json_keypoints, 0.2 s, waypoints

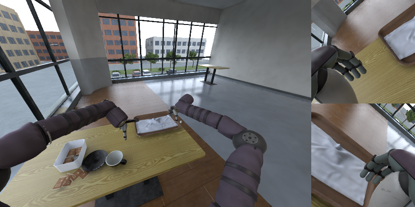R 693 -419 156, 5 0 -100, 100 -2 5, 80, tips 15 -6 139, 21 89 141, 4 90 141, -13 91 136, -28 93 121. L 626 -15 180, 9 0 -100, -100 0 -9, 80, tips 15 6 140, 21 -89 140, 4 -89 140, -12 -90 136, -27 -92 121. Camera 59 -32 678, 83 -30 -47, -34 -94 0
{"right": {"points": [686.8, -419.3, 276.0, 642.8, -417.9, 153.7, 742.7, -420.1, 158.7], "thumb": [15.1, -5.6, 139.3], "index": [20.9, 89.2, 140.6], "middle": [3.9, 89.6, 140.5], "ring": [-12.7, 90.5, 136.2], "little": [-27.9, 92.8, 121.0]}, "left": {"points": [615.1, -15.6, 299.5, 576.2, -15.1, 175.5, 675.6, -15.4, 184.5], "thumb": [14.9, 5.5, 139.8], "index": [21.3, -89.3, 140.4], "middle": [3.6, -89.1, 140.2], "ring": [-12.4, -89.7, 136.0], "little": [-27.3, -92.5, 121.1]}}

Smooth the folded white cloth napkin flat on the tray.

{"right": {"points": [764.2, -358.2, 222.8, 725.1, -358.4, 98.7, 824.9, -358.2, 107.8], "thumb": [14.8, -6.5, 139.3], "index": [20.8, 88.5, 140.6], "middle": [4.0, 89.1, 140.6], "ring": [-12.6, 90.7, 136.2], "little": [-28.0, 92.9, 121.0]}, "left": {"points": [615.2, -15.0, 299.5, 576.3, -14.6, 175.5, 675.6, -14.9, 184.4], "thumb": [14.9, 5.6, 139.8], "index": [21.3, -89.4, 140.4], "middle": [3.7, -89.1, 140.2], "ring": [-12.5, -89.9, 136.0], "little": [-27.2, -92.6, 121.1]}}
